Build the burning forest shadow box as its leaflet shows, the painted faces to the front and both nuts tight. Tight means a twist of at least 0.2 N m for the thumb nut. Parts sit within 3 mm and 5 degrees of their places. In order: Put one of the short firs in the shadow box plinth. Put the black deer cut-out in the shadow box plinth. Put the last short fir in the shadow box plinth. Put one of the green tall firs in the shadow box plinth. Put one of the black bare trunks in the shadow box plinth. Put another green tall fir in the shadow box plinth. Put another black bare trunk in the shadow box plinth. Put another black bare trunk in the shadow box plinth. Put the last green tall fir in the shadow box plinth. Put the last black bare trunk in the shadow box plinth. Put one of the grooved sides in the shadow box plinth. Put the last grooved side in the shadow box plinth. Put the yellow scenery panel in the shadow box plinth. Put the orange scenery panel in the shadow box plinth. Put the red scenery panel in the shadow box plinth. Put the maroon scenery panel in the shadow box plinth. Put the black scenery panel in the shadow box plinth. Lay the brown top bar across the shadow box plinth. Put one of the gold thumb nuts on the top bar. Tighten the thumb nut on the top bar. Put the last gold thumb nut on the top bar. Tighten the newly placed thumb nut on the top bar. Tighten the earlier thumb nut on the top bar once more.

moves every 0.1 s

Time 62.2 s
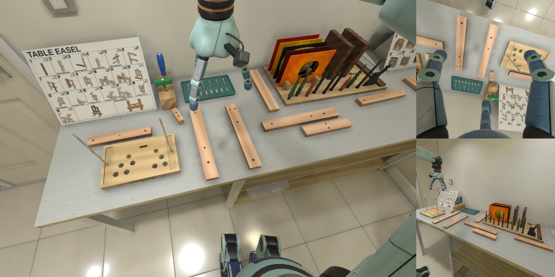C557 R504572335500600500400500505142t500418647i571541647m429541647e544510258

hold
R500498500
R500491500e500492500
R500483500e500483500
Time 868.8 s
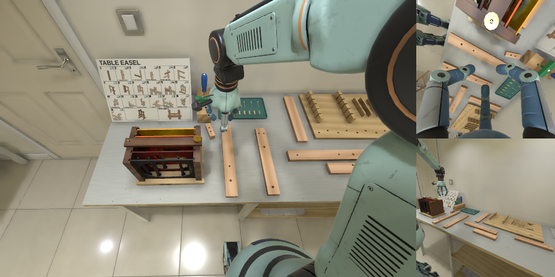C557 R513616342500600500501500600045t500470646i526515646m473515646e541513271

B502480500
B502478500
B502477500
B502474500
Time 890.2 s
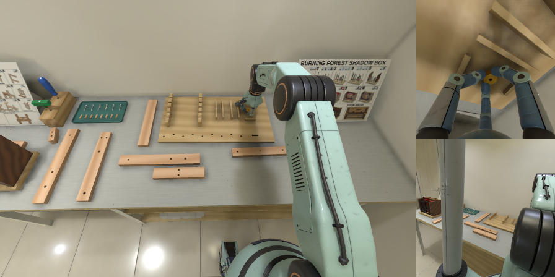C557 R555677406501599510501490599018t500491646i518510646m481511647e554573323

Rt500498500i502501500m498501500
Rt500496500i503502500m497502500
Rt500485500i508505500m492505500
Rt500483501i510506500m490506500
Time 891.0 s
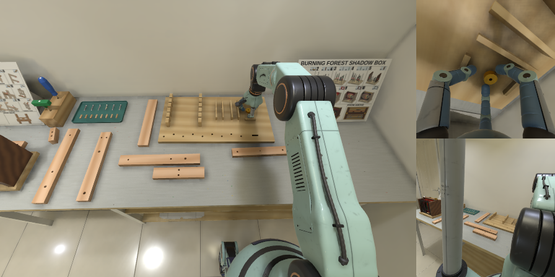C557 R555677406501599510501490599041t500472646i525514647m475515647e554573323

R500501501
R500501502499500500500
R501500503497500500500
R501500504496500500500
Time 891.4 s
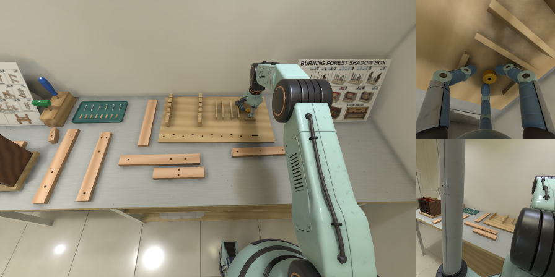C557 R555677407501600507501493600040t500472646i524514647m476514647e554576324

R501501504496500500500
R500501504496500501500
R499501504496500501500
R500501503497500500500
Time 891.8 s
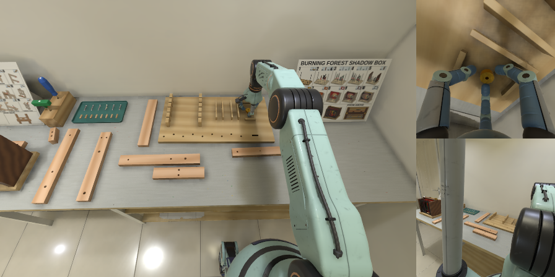C557 R555677409500600501500499600040t500472646i524514647m476514647e554584326

R500501502498500500500
hold
hold
hold
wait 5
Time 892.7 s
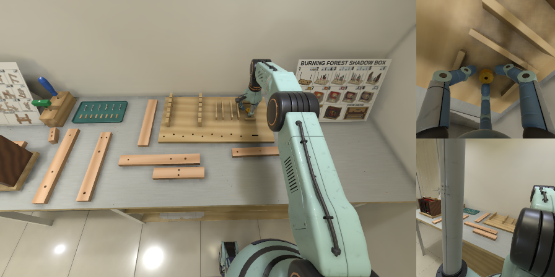C557 R555677409500600500501500600040t500472646i524514647m476514647e554588326

R499499500
R499498500t500505500i495497500m505497500
hold
hold
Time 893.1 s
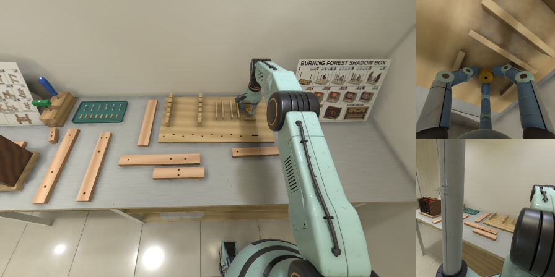C557 R554677409500600500501500600031t500476646i520512647m479512647e554587326

Rt500505500i495497500m505497500
Ri495497500m505497500
Rt500504500i495497500m505497500
Rt500505500i495497499m501500499
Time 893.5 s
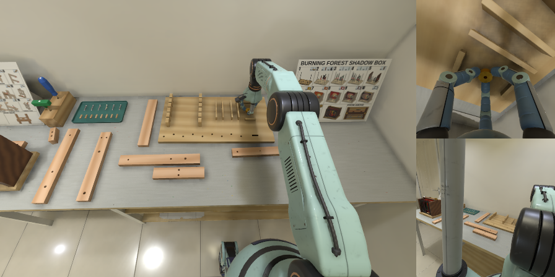C557 R554677409500600500501500600023t500480647i517510647m483510647e554587326

Rt500501499i497498498m503498498
Rt500504498i493496496m508496496
Rt500505497i492495496m509494496
Rt500504498i494497497m507496497
hold
